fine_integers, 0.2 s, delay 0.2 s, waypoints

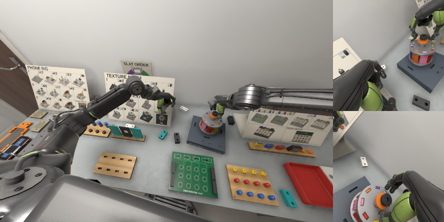R 513 -130 179, 2 -4 -100, 96 28 1, 48, tips 15 15 124, 24 78 125, 6 78 125, -10 40 66, -21 39 60. L 479 102 167, -20 -37 -91, -89 46 1, 30, tips 16 -16 108, 16 -78 108, 6 -43 74, -10 -40 66, -21 -39 60. Base. Camera 99 20 607, 64 16 -75, 25 -97 0
51349,-13019,17905,18612,24789,-347,4750,1507,1526,12425,2377,7787,12526,624,7766,12535,-983,4002,6585,-2122,3883,5967,47920,10236,16688,14333,-23453,3115,3030,1608,-1559,10751,1588,-7843,10772,627,-4335,7430,-1001,-4011,6580,-2134,-3897,5961,0,0,0

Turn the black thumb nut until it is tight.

51390,-13118,17983,11665,28749,-161,4848,1514,1536,12427,2370,7885,12520,593,7775,12516,-993,4085,6518,-2105,3884,5979,47958,10276,16698,14328,-23455,3116,3042,1603,-1555,10749,1639,-7826,10776,628,-4336,7441,-1005,-4029,6499,-2112,-3900,5971,-9,-34,-1
